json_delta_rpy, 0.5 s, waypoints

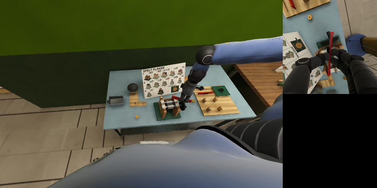R 455 -401 234, 2 -2 -100, -89 46 -3, 1, tips 0 -12 176, 15 12 178, -15 12 178. Base. Camera 123 -24 906, 53 -11 -84, -20 -98 0

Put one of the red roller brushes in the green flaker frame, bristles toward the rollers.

{"arm": {"position": {"x": -30.7, "y": 68.0, "z": -10.4}, "rotation": {"roll": 0.9, "pitch": 0.4, "yaw": 22.1}, "grip": 0.00, "thumb": {"thumb_x": 0.0, "thumb_y": 9.2, "thumb_z": -3.9}, "index": {"index_x": 0.0, "index_y": -6.4, "index_z": -2.2}, "middle": {"middle_x": 0.0, "middle_y": -7.7, "middle_z": -2.9}}, "base": {"forward": 0.1, "left": 0.0, "turn_left": 0.0}}
